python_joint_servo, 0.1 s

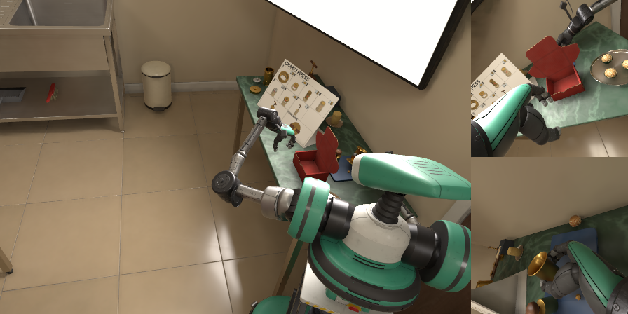R joints 52 14 -48 82 1 -45 148, 712 21 844, 62 76 -19, 63 -62 -47, 36, tips 14 22 124, 23 73 125, 6 74 125, -10 43 56, -22 42 51. L joints 33 65 1 103 88 -84 -27, 504 363 931, 0 0 -100, -73 68 0, 54, tips 15 -13 124, 24 -81 125, 6 -82 125, -10 -40 66, -22 -39 59. Torso joints 180. Base. Camera -661 261 1920, 70 19 -68, 34 -94 10
right.servo_j([0.906, 0.252, -0.844, 1.423, 0.016, -0.786, 2.588])
right.gripper.move(0.036)
right.move_thumb(0.014, 0.022, 0.124)
right.move_index(0.023, 0.073, 0.125)
right.move_middle(0.006, 0.074, 0.125)
right.move_ring(-0.010, 0.043, 0.056)
right.move_little(-0.022, 0.042, 0.051)
left.servo_j([0.576, 1.129, 0.014, 1.798, 1.534, -1.466, -0.466])
left.gripper.move(0.054)
left.move_thumb(0.015, -0.013, 0.124)
left.move_index(0.024, -0.081, 0.125)
left.move_middle(0.006, -0.082, 0.125)
left.move_ring(-0.010, -0.040, 0.066)
left.move_little(-0.022, -0.039, 0.059)
torso.move(0.180)
base.move(0.000, 0.000, 0.000)

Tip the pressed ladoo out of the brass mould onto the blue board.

right.servo_j([0.863, 0.233, -0.863, 1.366, -0.343, -0.673, 2.635])
right.gripper.move(0.022)
right.move_thumb(0.018, 0.054, 0.114)
right.move_index(0.022, 0.057, 0.122)
right.move_middle(0.006, 0.058, 0.120)
left.servo_j([0.581, 1.128, 0.010, 1.797, 1.533, -1.468, -0.465])
left.move_little(-0.021, -0.039, 0.059)
